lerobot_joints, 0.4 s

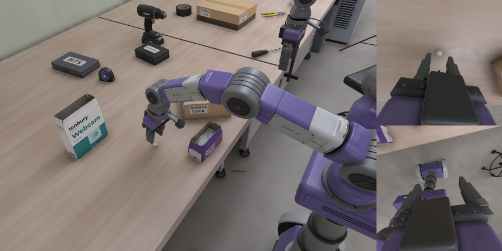R joints -22 0 -9 119 -21 67 22, 337 -180 286, 0 0 -100, 0 -100 0, 94. L joints 0 64 -7 54 -16 48 0, 666 196 63, 23 -2 -97, -8 -100 0, 41. Torso joints 380. Camera 152 739 788, 41 -61 -68, -84 -54 -2
{"right_j1.pos": -21.5, "right_j2.pos": 0.4, "right_j3.pos": -8.7, "right_j4.pos": 118.5, "right_j5.pos": -21.2, "right_j6.pos": 67.2, "right_j7.pos": 22.2, "right_grip.pos": 100, "left_j1.pos": -0.3, "left_j2.pos": 63.9, "left_j3.pos": -6.9, "left_j4.pos": 54.4, "left_j5.pos": -15.8, "left_j6.pos": 48.1, "left_j7.pos": 0.2, "left_grip.pos": 43, "t1.pos": 380.0}

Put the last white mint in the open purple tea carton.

{"right_j1.pos": -21.5, "right_j2.pos": 0.4, "right_j3.pos": -8.7, "right_j4.pos": 118.6, "right_j5.pos": -21.2, "right_j6.pos": 67.2, "right_j7.pos": 22.1, "right_grip.pos": 100, "left_j1.pos": -0.1, "left_j2.pos": 64.0, "left_j3.pos": -6.7, "left_j4.pos": 54.9, "left_j5.pos": -15.8, "left_j6.pos": 47.2, "left_j7.pos": 0.2, "left_grip.pos": 48, "t1.pos": 380.0}
